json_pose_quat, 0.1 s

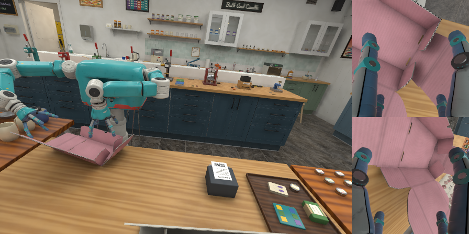R 396 -246 932, 5 79 -61, 62 45 64, 126, tips 0 -73 123, 73 0 123, 0 73 123, -73 0 123. L 435 94 976, -16 2 -99, -82 55 15, 126, tips 0 72 123, 68 0 126, 0 -73 123, -73 0 123. Base. Camera 1126 427 1387, -91 2 -41, -2 100 9
{"right": {"position": [0.396, -0.246, 0.932], "rotation": [0.123, -0.307, -0.844, -0.423], "gripper": 0.126, "thumb": [0.000, -0.073, 0.123], "index": [0.073, 0.000, 0.123], "middle": [0.000, 0.073, 0.123], "ring": [-0.073, 0.000, 0.123]}, "left": {"position": [0.435, 0.094, 0.976], "rotation": [0.068, 0.470, -0.879, -0.047], "gripper": 0.126, "thumb": [0.000, 0.072, 0.123], "index": [0.068, 0.000, 0.126], "middle": [0.000, -0.073, 0.123], "ring": [-0.073, 0.000, 0.123]}, "base": [0.000, 0.000, 0.000]}

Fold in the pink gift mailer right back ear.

{"right": {"position": [0.401, -0.261, 0.926], "rotation": [0.143, -0.358, -0.808, -0.446], "thumb": [0.000, -0.072, 0.123], "index": [0.073, 0.000, 0.124], "middle": [0.000, 0.074, 0.123]}, "left": {"position": [0.432, 0.079, 0.968], "rotation": [0.045, 0.404, -0.913, -0.032], "thumb": [0.000, 0.072, 0.124], "index": [0.072, 0.000, 0.123]}}
